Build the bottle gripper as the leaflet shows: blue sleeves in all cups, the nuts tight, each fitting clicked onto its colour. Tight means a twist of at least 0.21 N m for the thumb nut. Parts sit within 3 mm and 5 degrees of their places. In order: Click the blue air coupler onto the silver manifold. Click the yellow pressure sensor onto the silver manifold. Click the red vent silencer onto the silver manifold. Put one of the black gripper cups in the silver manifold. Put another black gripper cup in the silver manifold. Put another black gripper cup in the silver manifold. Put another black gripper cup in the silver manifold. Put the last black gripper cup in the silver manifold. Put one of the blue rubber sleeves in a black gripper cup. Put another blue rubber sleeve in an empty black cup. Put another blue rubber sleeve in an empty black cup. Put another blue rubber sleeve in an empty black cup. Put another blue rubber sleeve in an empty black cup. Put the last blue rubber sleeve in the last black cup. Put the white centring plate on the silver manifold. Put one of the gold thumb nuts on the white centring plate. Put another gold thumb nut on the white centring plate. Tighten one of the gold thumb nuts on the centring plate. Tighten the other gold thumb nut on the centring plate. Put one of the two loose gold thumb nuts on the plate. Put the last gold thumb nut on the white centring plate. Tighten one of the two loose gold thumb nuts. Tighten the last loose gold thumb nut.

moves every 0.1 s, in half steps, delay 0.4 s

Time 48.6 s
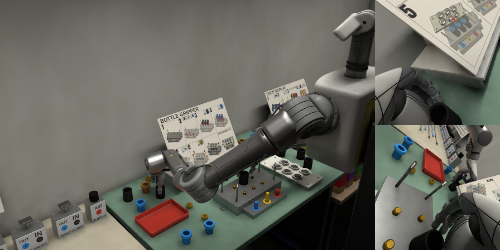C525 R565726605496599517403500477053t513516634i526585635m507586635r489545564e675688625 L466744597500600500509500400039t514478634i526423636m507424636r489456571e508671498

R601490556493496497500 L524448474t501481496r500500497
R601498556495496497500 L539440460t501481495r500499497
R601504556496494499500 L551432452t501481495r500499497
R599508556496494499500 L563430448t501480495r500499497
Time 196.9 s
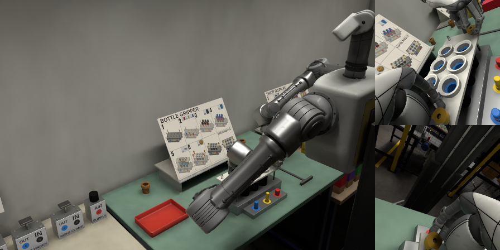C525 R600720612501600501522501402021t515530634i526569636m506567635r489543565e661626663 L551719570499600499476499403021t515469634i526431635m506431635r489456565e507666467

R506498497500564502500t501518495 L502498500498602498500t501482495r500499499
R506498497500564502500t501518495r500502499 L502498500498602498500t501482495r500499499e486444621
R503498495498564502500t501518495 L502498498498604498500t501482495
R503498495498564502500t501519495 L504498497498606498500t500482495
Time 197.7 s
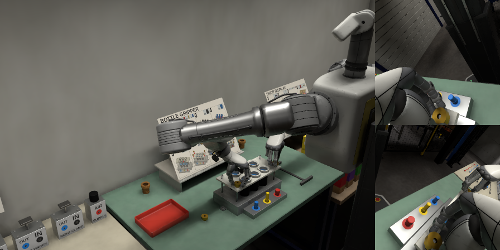C525 R601720612501600500433500425021t515531634i526569636m506566635r489547560e688631661 L551719570500600501402500520021t515469634i526431636m506431635r489453560e489631509

R503498493500560502500t501518495 L504498497498596502500t500482494
R501496492502552502500t501519495 L504498497498582502500t500482494
R501496492502530502500t501518495 L504498497498550502500t500482494
Rt501518495 Lt500482495
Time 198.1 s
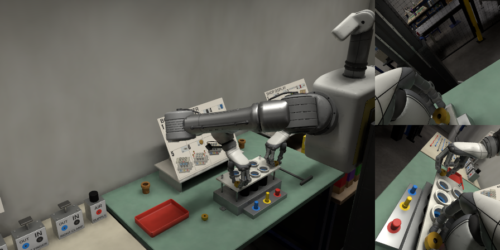C525 R601720612501600499407500464021t515531634i526569636m506567635r489547560e703648651 L551719570501600501443500583021t515469634i526431636m506431635r489453560e495631529

R501498492500502500500t501518495 L501498496500504500500t500483495
Rt501518495 Lt500483495
Rt501518495 Lt499483495
Rt500514497i499492498m500496499 Lt499489497i499506498m500504498
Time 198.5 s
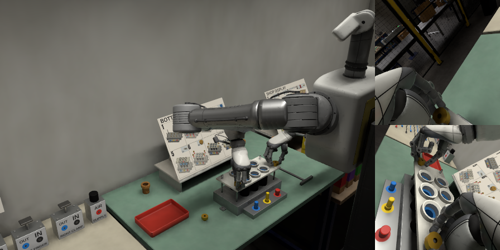C525 R601720612500600500401500487021t515531634i526569636m506567635r489547560e708657644 L551719570500600500479500598021t515468634i526431636m506431635r489453560e499631538

Rt500505499i500497499m500499499 L502498498500498500500t500496499i500502499m500501499
R501498494500496500500t500499500i500501500m500501500 L502498498500496500500t500501500i500499500m500499500
R501498494500494500500 L502498498500492500500
R501498494500492500500t500499500i500501500m500501500 L502498498500486500500t500501500m500499500e498496498
R501498494500486500500i500501500m500501500 L502498498500476500500i500499500
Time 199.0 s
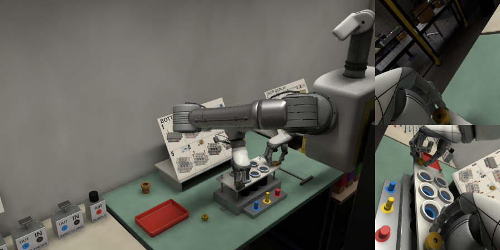C525 R601720612500600500401500487022t515530635i526570636m506567635r489547560e709657644 L551719570500600500479500598022t515469634i526430636m506430635r489453560e499631538

R501498496502476500500t500498500i500503500m500503500 L500498498502464502500t500502500i500497500m500497500
R499500496500460500500t499496500i500504500m500505500r500499503 L499500496500436500500t499504500i500496500m500496500
R500500498500444500500t500497500m501506500r500499506 L497500496500410500500m500497500
R498498498500438500500t500499500m501504500r500499506 L495500497502400500500t500502500i500499500e469504414
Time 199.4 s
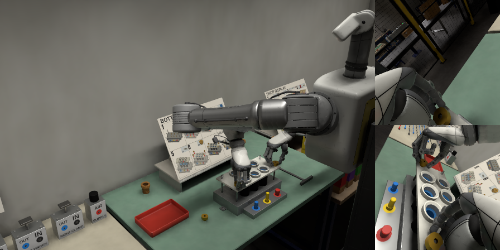C525 R601720612500600500402500481026t515528635i526571636m506570635r489547560e708655646 L551719570500600499468501595026t515471634i526428636m506429635r489453560e498631536

R498496498500436498500m501501500r500499506 L497498496502396498500t500499500r500502504
R500496500500436498500r500498505 L499498494502396498500t500499500r500503507
R500496498500436498500m500499500r500498504e405418538 L499498494502396500500r500502508e479502400
R500496498500436498500 L499498496502396500500r500501506
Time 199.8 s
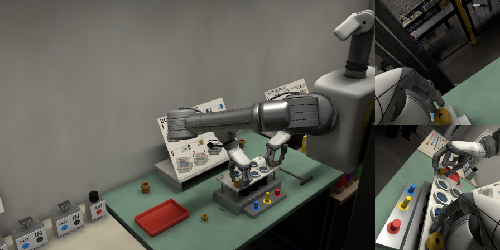C525 R601720612499600500416500446034t514526635i526575636m507576635r489545565e699641655 L551719570499600500421499561033t514474634i526425636m506426635r489453560e492632523

R500496498500436498500 L501498496504396497500i499500500r500500504
R500496498500436498500 L503500495504396497500r500500503
R501498496500436498500 L505498495504396499500
R501498496500436498500 L505498495504396499500
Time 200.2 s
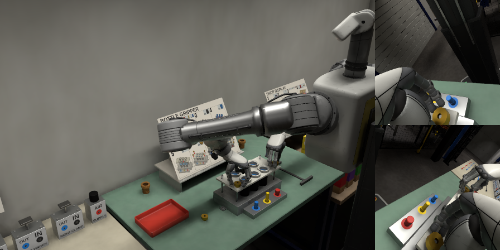C525 R601720612499600501449500414033t514526635i526575636m507575635r489543571e681625663 L551719570499600499401499488032t515474634i526425636m506426635r489456568e488632501

R501498496500434498500 L506498497504396501500
R500498498500434498500 L504500497502396502500
R500498500500436498500 L502500500502394502500
R500498500502436498500e426502489 L502500500503394504500
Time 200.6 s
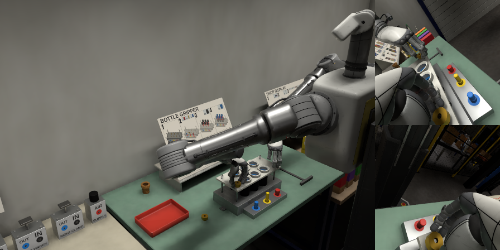C525 R601720612499600501494500400033t514526635i526575636m507575635r489543571e668622664 L551719569500600498437499422032t515474634i525425636m506426635r489456571e494647477

R500500498502436498500 L502498500503396504500
R500500498502440498500 L502498500501404504500
R502498498502450498500 L504500497499416504500
R502498498500470500500 L504500497499448504500
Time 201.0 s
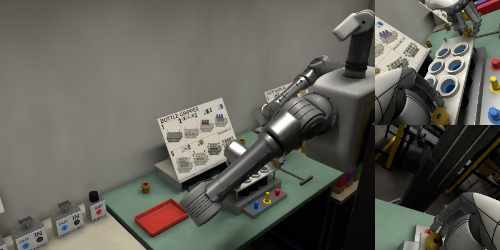C525 R601720612499600500540500409033t514526635i526575636m507575635r489543571e655623663 L551719569502600499509499400032t515474634i525425636m506426635r489456571e515675465

R502500498500488500500 L504498499
hold
R500498498
hold
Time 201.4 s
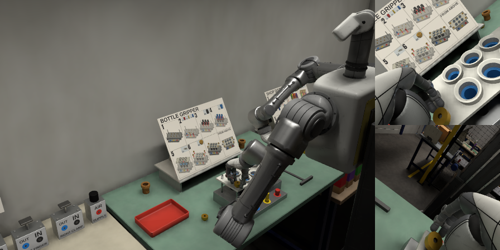C525 R601720612500600500569500428033t514526635i526575636m507575635r489543571e645624661 L551719569501600500562499422032t515474634i525425636m506426635r489456571e537693469

hold
Rt501505500i499494500m500496500 L502500500t501496500i500505500m500503500
R504500497500502500500t501508500i499493500m500493500 L500500500500502500500t501493500i500508500m500506500
Rt501508500i500493500m500490500 L500500500500504500500t502490500m500510500
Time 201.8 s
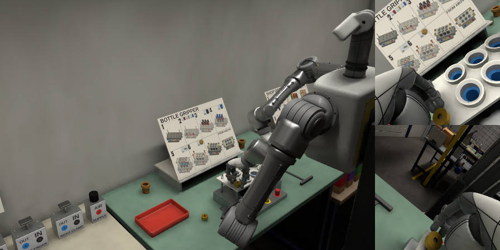C525 R601720612500600500570500429033t514526635i526575636m507575635r489543571e645624661 L551719569500600500563500422032t515474634i525425636m506426635r489456571e537693470

R502498498500504500500t500501500i500498500m500495500 L502498498500506500500t500501500m500505500
R502498500500506500500t501504499i500496499m500499499 L502498498500510500500t500498499m501500500
R502500500500508500500t501511497i499493498m500497498r500500499 L502500498500514500500t501491497i499507498m500503498r500500499
R502500500500514500500t502517495i499490497m500494497r500500497 L502500498500522500500t502484496i499509497m500505497r500500497
R502498498500522500500t502520494i498489496m499491496e515498504 L502498500500536500500t502481495i499511497m499508497
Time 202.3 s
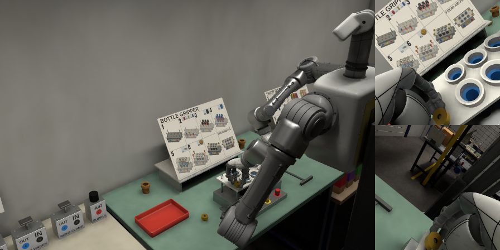C525 R601720611500600500569500428024t515530635i526570636m507568636r489543571e645624661 L551719570500600500561500421023t515470635i526430636m506431636r489456571e536693470

R502498498500540500500t502519494r500500497 L502498500500566500500t502482495r500500497
R502498500500554500500t502519494m500493497r500500497 L502498500502592500500t502482495r500500497e384396481
R504498499500562500500t502519494m500495498r500500497 L504498499502602498500t502482495r500500497
R504498499500564500500t502519494i498489497r500500497e558494510 L504498497502604498500t502482495r500499497
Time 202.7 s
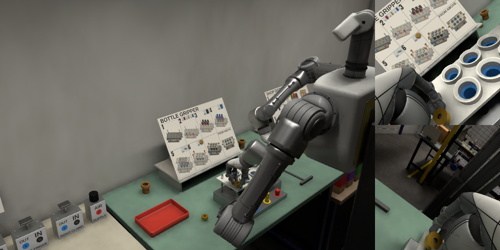C525 R601720611500600500563500422022t515531634i526569636m507568635r489543569e648624661 L551719570500600499550500413022t515469634i526431636m507431635r489456569e530688468

R504498499500564502500t502519494r500501497 L504498497502604498500t502482495r500499497
R504498499500564502500t502519494r500501497 L504498497500604498500t502482495r500499497
R506496497498564502500t502519495 L504498497499604496500t502482495i498509497r500499497
R506496497498564502500t502519495r500501498e557494502 L502498500497602496500t502482495e439368630
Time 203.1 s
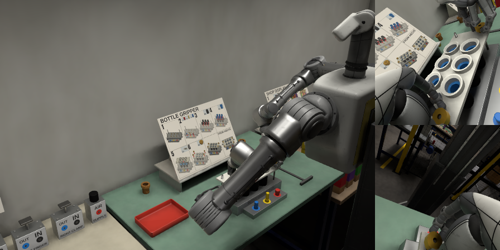C525 R600720612501600500527500404021t515531634i526569635m506566634r489543565e659623664 L551720570499600499486499401021t515469634i526432636m506432635r489456566e506665467

R506498497500564502500t502519495 L500498498498602498500t502482495r500499498
R506498497500564502500t502519494r500501499 L502498498498604498500t502482495
R503496495500564502500t502519495r500502499 L502498498498604498500t501482495i498510497r500499499
R503498493498562502500t502519494 L504496497498604500500t501483495i498511497
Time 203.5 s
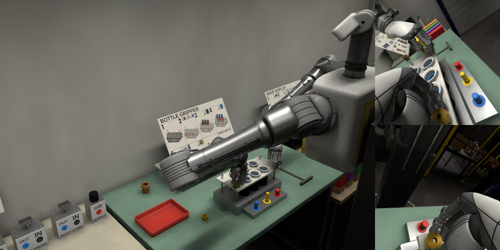C525 R600720612501600500480500402021t515531634i526569636m506567634r489544562e671622664 L551720570499600501421500439021t515469634i526432636m506432635r489455562e489636488

R503498493498564502500t502519495 L504498497498606500500t501483495
R503496493500564502500t502519495 L504498497496606501500t501483495
R503496493500564502500t502519495 L504498497498606500500t501483495e536500606
R503498493500562502500t502519494 L504498497498604502500t501483495
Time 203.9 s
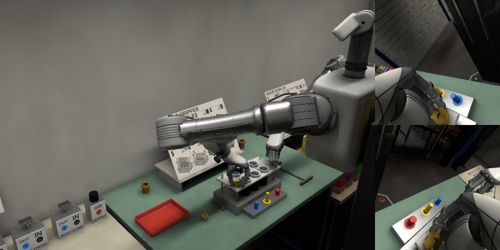C525 R601720612501600500438501421021t515531634i526569636m506567634r489546560e686628662 L551719570500600501401500510021t515469634i526431636m506432635r489454560e488628511

R503498491502558502500t502519494 L504498497498596502500t501482495
R501496492502552502500t502520494 L502498498498584502500t501482495
R501496492500532502500t501519494 L502498498498552502500t501482495
R501496492500512502500t501519494 Lt501482495
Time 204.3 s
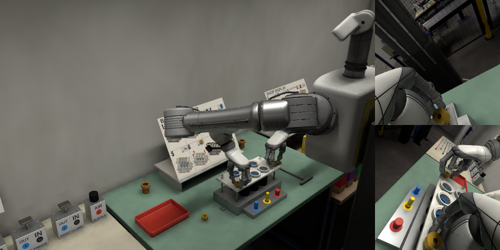C525 R601720612501600499409501458021t515531635i526569636m506567634r489547560e702645653 L551719570501600501436500577021t515469634i526431636m506432635r489453560e495628531

Rt501519494 Lt501482495
Rt501519494 Lt501483495
Rt501514496i498491497m500496498 Lt501487497i499508498m500505498
R501498492500498500500t500505499i499497499m500499499 Lt500496499i500503499m500502499
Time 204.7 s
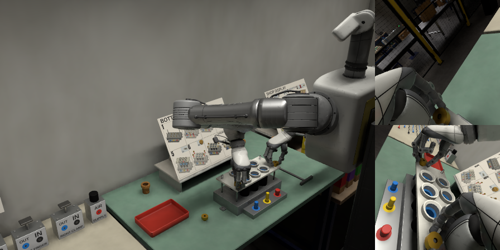C525 R601720612500600499401500486021t515531634i526570636m506567635r489547560e707655646 L551719570500600500480500598021t515469634i526431636m506432635r489453560e499628540

R501498492500496500500t500499500i500501500m500501500 L502498498502496500500t500501500i500499500m500499500
R501498494500494500500 L502498498502492500500
R501498494500492500500t500499500i500501500m500501500 L502498498500486500500t500501500i499500500
R501498494500486500500i500501500 L502500498500476500500t500501500i499500500m500499500e495498491
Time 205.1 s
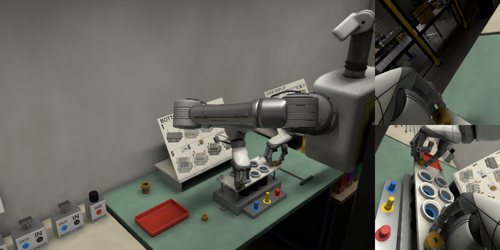C525 R601720612500600500401500486022t515531634i526570636m506568635r489547560e707655646 L551719570500600499480501598022t515469634i526431636m506432635r489453560e499628540

R501498496500478500500t500498500i500503500m500502500 L500500498500462500500t500503500i499497500m500497500
R500498498500460500500t499496500i500505500m500505500r500499503 L498498498500436500500t499505500i500494499m500495500r500501503
R500498498500444500500t500497500i500503500m501506500r500497506 L497498496500412500500t499504500r500501505
R498498498500438500500r500497507 L497500496502400498500t500501500i500498499m501498500r500501506e465502412
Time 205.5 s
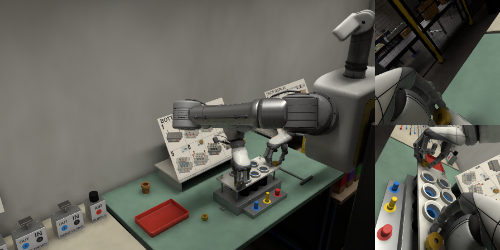C525 R601720612500600500402500480026t515528635i526571636m506570635r489547560e706653647 L551719570500600500469500595025t515471634i526429636m506430635r489453560e498628538

R498496498500438500500t500501499m501501500r500498507 L497500494502396498500t500499500m501499500r500501506
R498496498500436498500 L497498496502396500500t500498500r500501505
R500496498500436498500i500500499r500500503 L499498494502396500500i500501500r500502504
R500496500500438498500r500500502e397426525 L501498494502396500500r500501503e483500399
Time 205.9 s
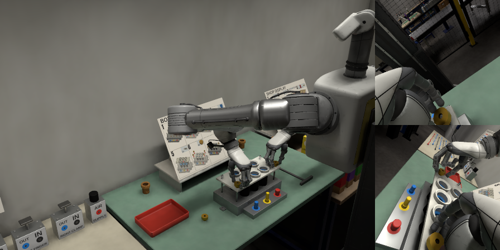C525 R601720612500600500416500446034t514526635i526575636m507576635r489544566e697639656 L551720570499600499421500562034t514475634i526424635m506426635r489454565e492629525

R500498500500438498500 L501498496502396500500
R502496498500436498500 L503498495504398497500
R501496496500434498500 L505498495506398497500
R499496494500434498500 L507498495504398499500
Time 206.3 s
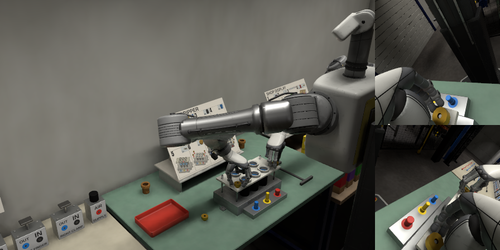C525 R601720612499600501449500414032t515527634i526575635m507575635r489543571e678621664 L550720570499600499401498489032t515474634i525425635m507425635r489456570e487628504

R499498496500436498500 L506498497504396501500
R502498498500436498500 L502498498504394501500
R502500498502436498500e430506490 L500500498502394502500
R500500498502436498500 L502500500503394504500
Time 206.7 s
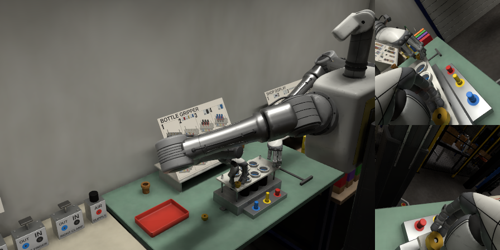C525 R601720612499600500494500400032t515527634i526575635m507575635r489543571e665619665 L551719570500600498435499424032t515473634i525425635m507425635r489456571e492644480

R500500500502438498500 L502498500503396504500
R502498500502442498500e441502486 L504498499501404504500
R502498500502448498500 L504498499499418504500
R502500498500468498500 L504498499499450504500
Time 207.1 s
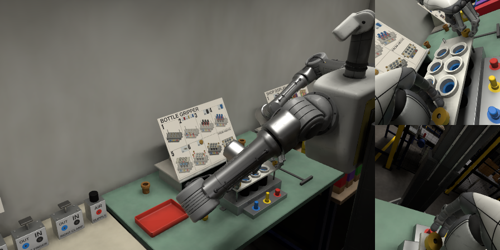C525 R601720612499600500540500408032t515527634i526575635m507575635r489543571e652620663 L551720569502600499507499400032t515473634i525425635m507425635r489456571e512672466

L504500497499480504500
hold
L502498500
Rm500499500 Lt500498500i500501500m500502500
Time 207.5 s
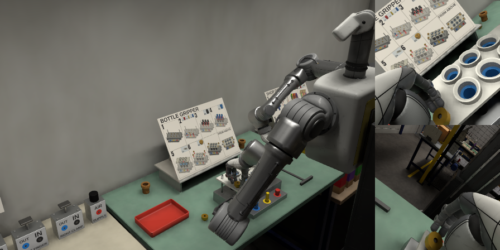C525 R601720612500600500569500428032t515527634i526575635m507575635r489543571e643621661 L551719569501600500560499420032t515473634i525425635m507425635r489456571e533691470

Rt500503500i500496500m500495500 L500498500500502500500t501495500i500505500m500505500
Rt501507500i500493500m500492500 L500500500500504500500t501492500i500508500m500509500
R502498498500502502500t502510500i500490500m500490500 L502500500500504500500t501495500i500510500m500505500
R502498498500504502500t501506500i500496500m500495500 L502498498500504500500t500501500i500505500m500501500
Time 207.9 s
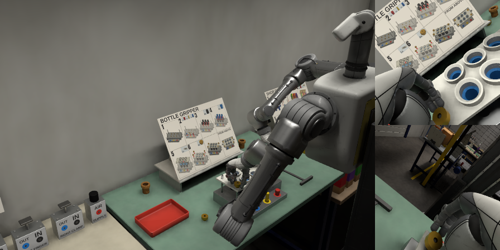C525 R601720612500600500570499428032t515527634i526575635m507575635r489543571e643621661 L551719569500600500562500421031t515473634i525425635m507425635r489456571e534692471

R502498500500506500500t500502499i499499499m500499499 L502500498500508500500t501493498i499502499m500503498r500500499
R502500500500508500500t501509497i498497498m499497497r500500498 L502500498500514500500t501486496i499504498m500506497r500500497
R502500498500514500500t501515496i498493498m499493497r500500497 L502498498500524500500t502480494i499507497m499509496
R502498498500524500500t501516495i499492498m499492497r500500497e515498504 L502498498502538500500t502482495r500500497
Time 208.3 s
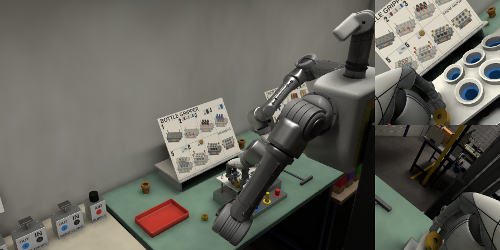C525 R601720611500600500568500427023t515530635i527570636m507568636r489543571e643621661 L551719570500600500559500419024t515471635i526431636m507430636r489456571e532691471

R502498498500540500500t501516496i499491498r500500497 L502498500502564500500t502482495i499509497r500500497
R502498498500554500500t501511497i499494498m500495498r500500497 L502498500500588500500t501483495r500500497e391396488
R504498499500560500500t501512497r500500497 L502498500500600500500t501482495r500500497
R504498499500562500500t501514496i499493498r500500497e556496510 L504498499502604498500t501482495i498508498r500499497
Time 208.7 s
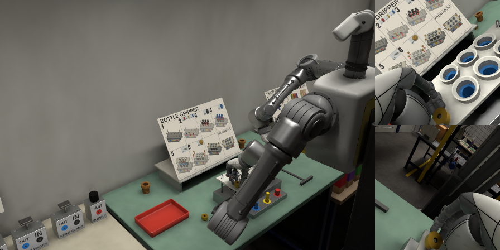C525 R601720612500600500560500420022t515531634i526570635m506568635r489543569e646621662 L551720570500600500544500410022t515469634i526431635m506431635r489456568e527686468

R504498499500564502500t501516495m500495498r500501497 L504498499501604496500t501482495r500499497
R506498499498564502500t501517495i499492498r500501497 L504498499499602496500t501482495m500508498r500499497
R506498497498562502500t501517495r500501497e557492506 L504496499500602498500t501482495
R506498497500562502500t501517495r500501498 L502498498500602498500t501482495i499507498r500499498
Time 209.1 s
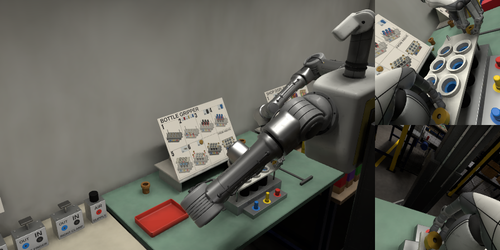C525 R600720612501600501521500402022t515531634i526570635m506567634r489543565e656620664 L551720570498600500475499403021t515469634i526431635m506431635r489456564e504662468

R506498497500564502500t501516495 L500498498498602498500t501481495e471392642
R506498497500564502500t501517495r499502499 L502498498498602498500t501482495r500499499
R505498495498562502500t501516495 L504498499498604498500t501483495i499509498
R505498493498562502500t500516496 L504498499498604498500t501483495
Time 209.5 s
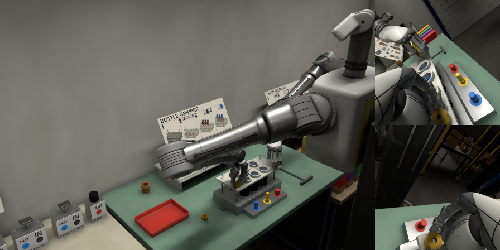C525 R600720612501600501475501403021t515531634i526570635m506567634r489545561e668618665 L551720570499600501415500447022t515470634i525432635m506432635r489455561e488633490

R503498491500562502500t500516495i498492498 L504498497498604500500t501482495e526502605
R503498491500564502500t500517495 L504498497498604502500t501482495
R505498491500564502500t501517495m500496499 L504498497496604503500t500482495
R503498493500562502500t501518495 L504498497498602502500t500482495e541500597
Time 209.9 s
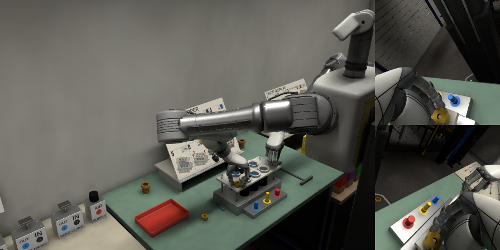C525 R601720612501600500434501425021t515531634i526570635m506567634r489547560e684625663 L551720570500600501402500520021t515469634i526431635m506432636r489454560e488625513

R503498491500558502500t500517495 L504498497498596500500t500482495
R503498491500552502500t500517495 L504498497498582502500t500482495
R501498492502532502500t500517495 L504498497498550502500t500482495
R501496492502512502500t500517495 Lt500482495
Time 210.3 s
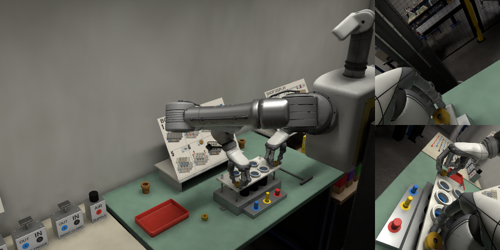C525 R601720612501600499407501462021t515530634i526569635m506567635r488547560e701643654 L551720570501600501443500582022t515469634i526431636m506432636r489454560e495625533

Rt500517495m500495498 Lt500482495
Rt500517495 Lt500482495
Rt500513496i499494498m500496498 Lt500486497i499506498m500506498
R501498492500498500500t500504499i500498499m500499499 Lt500495499i500502499m500502499
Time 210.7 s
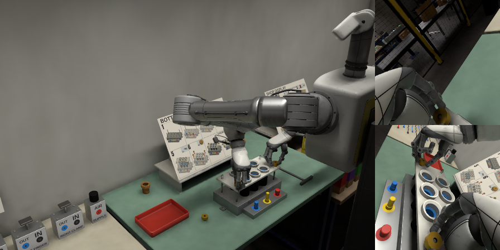C525 R601720612500600500401500486021t515531634i526570635m506567635r488547560e706653647 L551719570500600500478501597022t515469634i526431636m506432636r489454560e499625541

R501498492500496500500t500499500i500501500m500501500 L502500498502496500500t500501500i500499500m500499500
R501498492500494500500 L502500498502492500500
R501498494500492500500t500499500i500501500m500501500 L502498498500486500500t500501500i500499500m500499500
R501498496500486500500i500501500 L502498498500476500500t500501500
R500498498500476500500t500498500i500503500m500502500 L500500498500464500500t500503500i500497500m500497500e489502479
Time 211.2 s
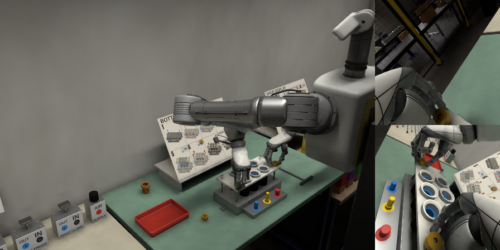C525 R601720612500600500401500485023t515530634i526571635m506568635r488547560e706653647 L551720570500600500477500597023t515470635i526430636m506431636r489454560e499625541

R500498498500460500500t499497500m500503500 L498500498500438500500t499504500i499495500m500495500r500501503
R499498496500446500500 L498498498502412500500r500502506e468502432
R497498496500440500500t500499500 L497498496502400500500t500500499i500498500r500503507
R498498498500438498500m500502500r500498505 L497498494502398498500t500499500r500502507
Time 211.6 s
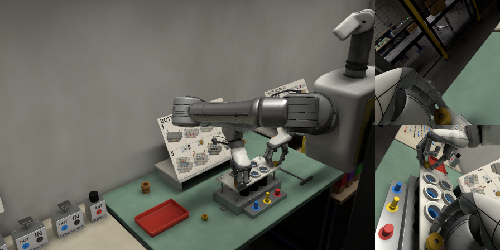C525 R601720612500600500403500474027t515528634i526572635m506570635r488547560e705649650 L551720570500600500460500592027t515472635i526428636m506429636r489454560e498625538

R500496498500436498500m501502500r500499505 L499498494502398498500i500501500e469496403
R500496500500436498500r501499506 L499500496502398498500r500500503
R500498500500438498500r501499506 L499500496502398500500
R500498500500438498500e400442511 L501500494502398500500
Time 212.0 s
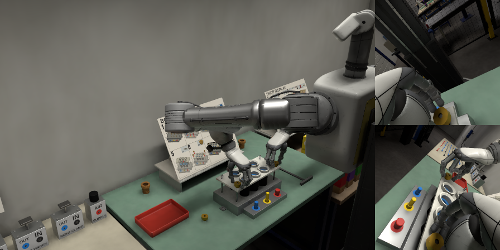C525 R601720612500600500423500436031t515526634i526574635m506573635r488546561e692632660 L551720570499600500410499544033t514474634i526424636m506425636r489457568e491626521

R500496498500438498500r500499504 L503496495504400497500r500500501
R501496494500438498500r500499502 L507496495504402497500
R501496494500438498500 L507498495504402499500
R499498496500438498500 L506498497504400501500
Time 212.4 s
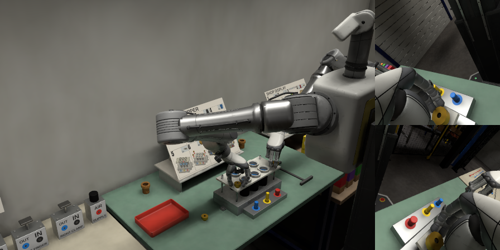C525 R601720612499600500460500409032t515526634i526574635m507575635r489544569e670614665 L550720570499600498405498470033t514474635i525425636m506425636r489457571e487625502

R500498498500436498500e436512491 L502498498504396501500
R500500498502436498500 L500500500504396501500
R500500500502436498500 L500500500503396504500
R500500500502438498500e435504485 L502498500501396504500
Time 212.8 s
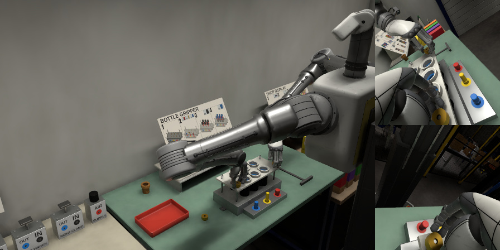C525 R601720612499600500504500400032t515526634i526574635m507575635r489543571e660616665 L551720569501600498449499414032t514474635i525425636m506425636r489457571e494647476

R502498500502442498500 L504498499501404504500
R502498498502448500500 L504498499501416504500
R502500498500466500500 L504498499501446504500
L504498499499478504500
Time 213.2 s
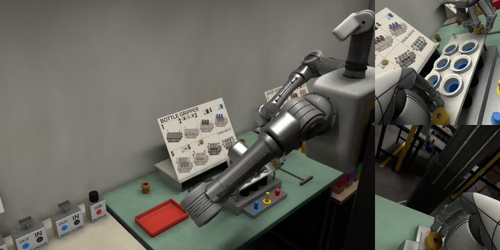C525 R601720612500600500548500413032t515526634i526574635m507575635r489543571e647617662 L551720569502600499522499403032t514474635i525425636m506425636r489457571e515676467

hold
hold
R502498498t500501500i500499500m500499500 L500500498500502502500t501497500i500502500m501502500
R504498497502502500500t501504500i500495500m500495500 Lt501494500i500506500m501506500
